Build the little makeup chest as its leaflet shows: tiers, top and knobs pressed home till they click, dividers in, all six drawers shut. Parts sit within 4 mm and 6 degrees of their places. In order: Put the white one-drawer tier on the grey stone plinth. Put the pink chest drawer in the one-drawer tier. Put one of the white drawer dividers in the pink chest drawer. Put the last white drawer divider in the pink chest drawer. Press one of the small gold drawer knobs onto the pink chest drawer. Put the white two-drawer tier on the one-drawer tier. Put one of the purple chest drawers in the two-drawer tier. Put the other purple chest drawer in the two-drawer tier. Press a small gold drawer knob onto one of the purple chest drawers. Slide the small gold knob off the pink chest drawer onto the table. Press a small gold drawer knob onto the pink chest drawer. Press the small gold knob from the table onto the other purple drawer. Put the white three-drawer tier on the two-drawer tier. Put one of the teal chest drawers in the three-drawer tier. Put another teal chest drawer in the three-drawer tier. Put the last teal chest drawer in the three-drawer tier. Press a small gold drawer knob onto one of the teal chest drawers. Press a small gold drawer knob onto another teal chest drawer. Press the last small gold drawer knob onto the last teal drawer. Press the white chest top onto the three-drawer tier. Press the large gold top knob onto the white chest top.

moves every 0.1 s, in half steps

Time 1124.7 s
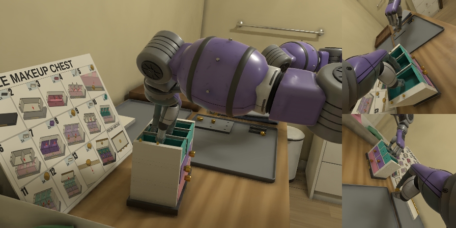C519 R539571475455589506426466442003t515533624i516557626m507545562r490543556e637538532 L503573422488599502479500402024t515473624i521434625m504434625r488433622e567532371

R499500416525480516500
R501502414525478516500
R500506418525478514500
R497506417525478514500
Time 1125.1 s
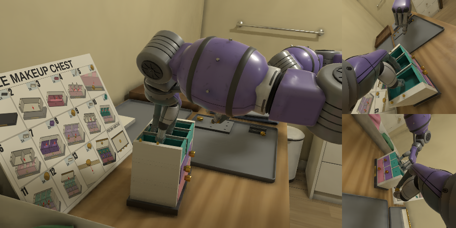C519 R538571457443581514440471425003t515533624i516557626m507545562r490543556e628541526 L503573422488599502479500402024t515473624i521434625m504434625r488433622e567532371

R490506420524480514500e450502458
R486504419523480516500
R484502420523480516500
R484506420522480513500
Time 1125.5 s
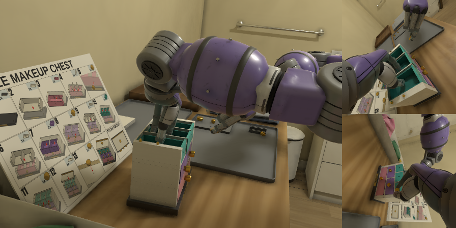C519 R535572440433572518455480413003t515533624i516557626m507545562r490543556e617541516 L503573422488599502479500402024t515473624i521434625m504434625r488433622e567531371

R478506425522482513500
R476508427522482513500e456490443
R476508427520482513500
R475504429520482513500
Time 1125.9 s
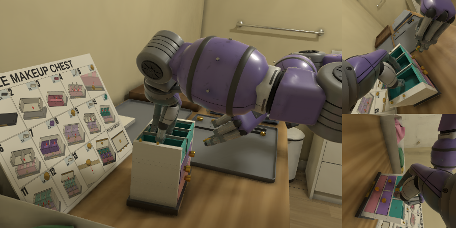C519 R529573424424562519469491406003t515533624i516557626m507545562r490543556e607540504 L503573422488599503479500402024t515473624i521434625m504434625r488433622e567531372

R474504436518484510500
R473504447512488509500
R478504464507492506500
R481504477
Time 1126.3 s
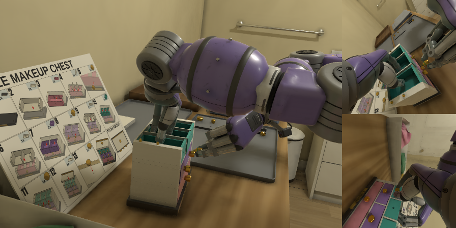C519 R524574413419555518478499403003t515533624i516557626m507545562r490543556e601539494 L503573422488599502479500402024t515473624i521434625m504434625r488433622e567531371

R484500488
R488500491500500500500
hold
hold
